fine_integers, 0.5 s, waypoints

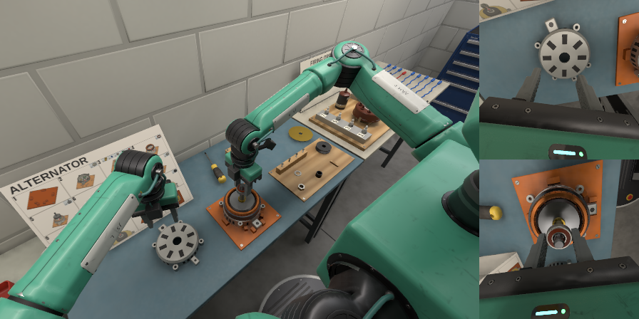R 458 106 136, 0 0 -100, -100 -9 0, 39. L 485 356 149, 0 1 -100, -33 -94 0, 56. Base. Camera 112 369 700, 57 -41 -71, -58 -82 1
45847,10594,13635,23188,-21110,-16,3864,48475,35617,14850,-30932,5207,88,5599,0,0,0

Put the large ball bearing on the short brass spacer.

45829,10601,9157,23185,-21117,-11,33,48491,35606,14840,-30932,5207,92,5599,-4,-12,-3
